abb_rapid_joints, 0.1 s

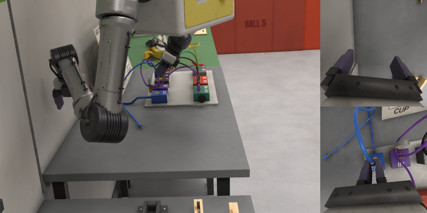R joints 65 70 -119 119 12 -27 61, 376 -313 145, 46 32 -83, 57 -82 0, 13. L joints -11 23 -10 134 31 -104 -31, 308 222 188, 13 -20 -97, -86 -51 -1, 94. Torso joints 545. Base. Camera -772 1081 665, 60 -72 -35, -78 -62 -6
T_ROB_R: MoveAbsJ [65.2,70.4,-118.7,118.6,11.9,-26.5,60.8], vmax, fine, tool0;
T_ROB_R: g_MoveTo 12.6;
T_ROB_L: MoveAbsJ [-10.9,23.5,-9.9,133.9,30.6,-104.1,-31.4], vmax, fine, tool0;
T_ROB_L: g_MoveTo 94.0;
Set_torso [544.7];
Set_base [0.0,0.0,0.0];

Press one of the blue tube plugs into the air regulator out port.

T_ROB_R: MoveAbsJ [57.7,67.2,-114.8,113.1,5.4,-24.9,65.8], vmax, fine, tool0;
T_ROB_R: g_MoveTo 0.0;
T_ROB_L: MoveAbsJ [-10.9,23.5,-9.9,133.9,30.6,-104.0,-31.5], vmax, fine, tool0;
Set_base [0.1,0.0,0.0];
